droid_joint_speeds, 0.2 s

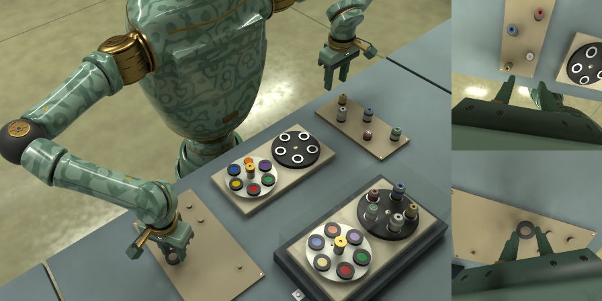R joints 111 70 -120 111 -117 84 -104, 434 -371 889, 1 1 -100, -86 -50 -1, 34. L joints 118 70 -106 144 128 -104 105, 316 261 985, -1 0 -100, 0 -100 0, 47. Torso joints 297. Camera 936 -494 1764, -58 34 -74, 58 81 -8

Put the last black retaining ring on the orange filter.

[0.29, 0.04, 0.09, 0.22, -0.02, 0.41, -0.11, 0.75, 0.00, 0.00, 0.00, 0.00, 0.00, 0.00, 0.00, 0.57, 0.000]
